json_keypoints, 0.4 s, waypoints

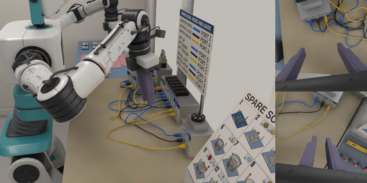R 404 -350 1101, 19 4 -98, 24 -97 1, 23. L 398 254 1076, 5 2 -100, 10 -99 -1, 84. Base. Camera 175 -1088 1497, 23 87 -43, 97 -25 1
{"right": {"points": [381.2, -354.7, 1218.6, 398.9, -328.7, 1100.7, 409.4, -370.7, 1101.0]}, "left": {"points": [391.8, 251.3, 1195.3, 403.7, 201.9, 1074.8, 392.8, 305.2, 1076.2]}, "base": [0.0, 0.0, 0.000]}

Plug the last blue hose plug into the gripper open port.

{"right": {"points": [381.7, -354.7, 1218.3, 399.4, -328.7, 1100.5, 409.8, -370.7, 1100.7]}, "left": {"points": [533.5, 280.1, 1122.0, 542.8, 229.3, 1001.9, 523.1, 331.3, 1002.2]}, "base": [0.2, 0.0, 0.000]}
